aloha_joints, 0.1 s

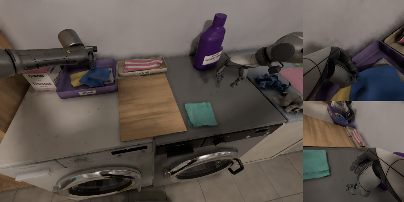R joints 73 85 -81 113 104 -36 -15, 620 -329 118, 3 4 -100, 62 78 5, 39, tips 14 23 134, 25 79 135, 7 79 135, -11 79 131. L joints 74 54 -88 77 58 -47 65, 827 335 46, 0 0 -100, -99 -16 0, 0, tips 18 -45 133, 25 -59 136, 7 -59 136, -11 -53 131. Torso joints 702. Base. Head 0 49. Camera 135 -1 548, 66 0 -76, 0 -100 0
[1.296, 0.949, -1.533, 1.338, 1.005, -0.827, 1.134, 0.00, 0.018, -0.045, 0.133, 0.025, -0.059, 0.136, 0.007, -0.059, 0.136, -0.011, -0.053, 0.131, 1.281, 1.487, -1.409, 1.974, 1.817, -0.622, -0.256, 0.38, 0.014, 0.023, 0.134, 0.025, 0.079, 0.135, 0.007, 0.079, 0.135, -0.011, 0.079, 0.131, 0.702, 0.000, 0.000, 0.000, 0.000, 0.851]

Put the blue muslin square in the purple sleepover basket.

[1.296, 0.950, -1.533, 1.339, 1.004, -0.827, 1.134, 0.10, 0.016, -0.036, 0.134, 0.025, -0.066, 0.135, 0.007, -0.066, 0.135, -0.011, -0.066, 0.132, 1.281, 1.487, -1.409, 1.974, 1.817, -0.622, -0.256, 0.38, 0.014, 0.024, 0.134, 0.025, 0.078, 0.135, 0.007, 0.078, 0.135, -0.011, 0.078, 0.131, 0.702, 0.000, 0.000, 0.000, 0.001, 0.852]
